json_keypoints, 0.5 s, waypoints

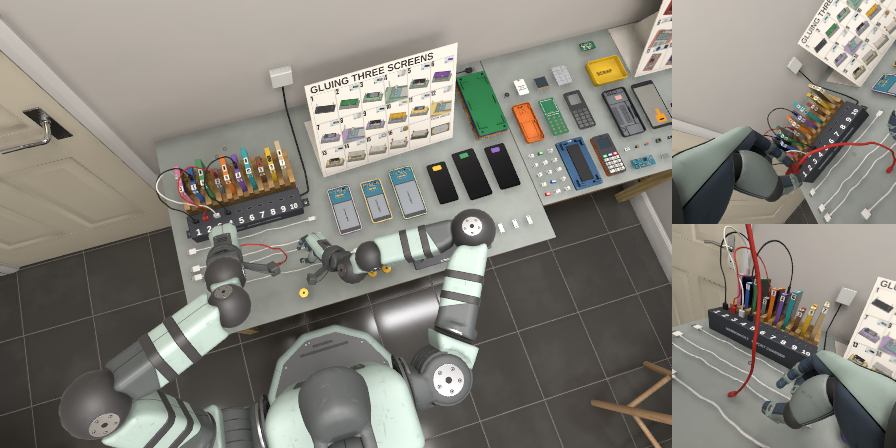R 434 -13 87, 0 53 -85, 100 0 0, 11, tips 13 22 105, 13 57 106, 5 36 63, -8 34 56. L 443 124 311, 0 7 -100, -100 0 0, 4, tips 11 -28 104, 13 -51 105, 5 -37 52, -8 -36 47. Base. Camera 189 -10 1253, 25 -9 -96, -28 -96 2
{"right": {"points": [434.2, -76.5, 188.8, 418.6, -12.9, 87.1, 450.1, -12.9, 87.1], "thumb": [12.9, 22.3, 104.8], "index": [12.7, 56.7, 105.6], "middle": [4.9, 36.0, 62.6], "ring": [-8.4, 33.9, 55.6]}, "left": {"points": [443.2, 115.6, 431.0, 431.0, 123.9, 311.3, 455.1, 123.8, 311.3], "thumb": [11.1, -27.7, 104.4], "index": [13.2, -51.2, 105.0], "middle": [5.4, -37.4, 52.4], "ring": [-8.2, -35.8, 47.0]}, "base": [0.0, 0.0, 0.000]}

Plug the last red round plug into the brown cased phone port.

{"right": {"points": [434.4, -76.4, 184.2, 419.0, -12.8, 82.5, 450.0, -12.7, 82.5], "thumb": [13.0, 22.2, 104.5], "index": [12.6, 56.3, 105.6], "middle": [4.8, 36.2, 62.9], "ring": [-8.6, 33.9, 55.8]}, "left": {"points": [442.7, 118.3, 430.9, 432.6, 126.6, 311.2, 452.6, 126.6, 311.2], "thumb": [12.4, -37.0, 101.8], "index": [14.6, -42.2, 102.0], "middle": [5.3, -37.5, 52.4], "ring": [-8.2, -35.8, 46.9]}, "base": [0.0, -0.2, 0.000]}
